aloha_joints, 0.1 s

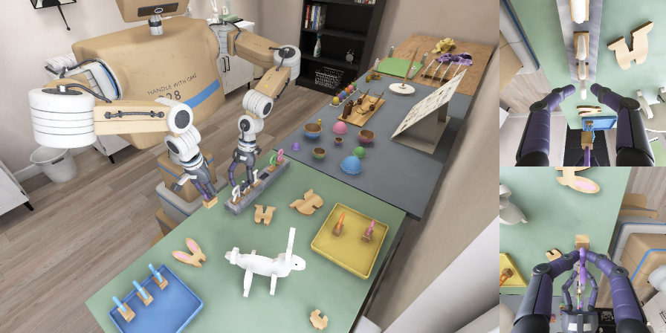R joints 108 28 -115 121 -58 4 2, 324 -162 947, 0 16 -99, -100 0 0, 5, tips 0 -11 146, 0 10 147. L joints 85 5 -109 97 -51 -8 -3, 324 -15 865, 0 -35 -94, 100 -2 1, 23, tips 0 20 146, 0 -20 147. Torso joints 541. Base. Camera 784 -501 1547, -48 58 -66, 78 62 -2
[1.490, 0.093, -1.894, 1.689, -0.891, -0.131, -0.055, 0.18, 0.000, 0.020, 0.146, 0.000, -0.020, 0.147, 1.888, 0.488, -2.015, 2.120, -1.016, 0.072, 0.030, 0.04, 0.000, -0.011, 0.146, 0.000, 0.010, 0.147, 0.541, 0.000, 0.000, 0.000]

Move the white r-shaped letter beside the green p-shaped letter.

[1.490, 0.093, -1.894, 1.689, -0.892, -0.131, -0.055, 0.13, 0.000, 0.014, 0.146, 0.000, -0.014, 0.147, 1.888, 0.488, -2.015, 2.120, -1.016, 0.072, 0.030, 0.00, 0.000, -0.006, 0.144, 0.000, 0.003, 0.145, 0.541, 0.000, 0.000, -0.001]
